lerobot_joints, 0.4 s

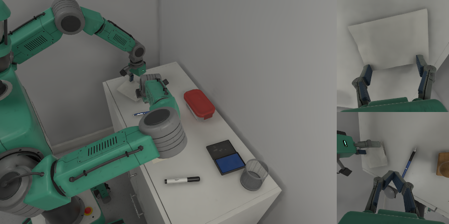R joints 107 19 64 96 -70 -35 82, 531 26 928, 14 54 -83, -21 -80 -56, 0. L joints 121 -14 -5 79 17 -43 14, 596 207 843, 0 -1 -100, -29 96 -1, 99. Torso joints 282. Base. Camera 161 -704 1709, 38 56 -73, 83 -56 1
{"right_j1.pos": 107.0, "right_j2.pos": 18.9, "right_j3.pos": 64.3, "right_j4.pos": 96.0, "right_j5.pos": -70.5, "right_j6.pos": -35.3, "right_j7.pos": 82.0, "right_grip.pos": 0, "left_j1.pos": 121.1, "left_j2.pos": -13.6, "left_j3.pos": -4.5, "left_j4.pos": 79.0, "left_j5.pos": 16.7, "left_j6.pos": -42.6, "left_j7.pos": 13.7, "left_grip.pos": 85, "t1.pos": 281.6, "forward.pos": 0.0, "left.pos": 0.0, "turn_left.pos": 0.0}

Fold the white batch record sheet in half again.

{"right_j1.pos": 107.0, "right_j2.pos": 18.9, "right_j3.pos": 64.3, "right_j4.pos": 95.9, "right_j5.pos": -70.4, "right_j6.pos": -35.3, "right_j7.pos": 81.9, "right_grip.pos": 0, "left_j1.pos": 127.2, "left_j2.pos": -13.1, "left_j3.pos": -4.1, "left_j4.pos": 82.4, "left_j5.pos": 16.3, "left_j6.pos": -45.4, "left_j7.pos": 13.3, "left_grip.pos": 85, "t1.pos": 281.7, "forward.pos": 0.0, "left.pos": 0.1, "turn_left.pos": 0.0}
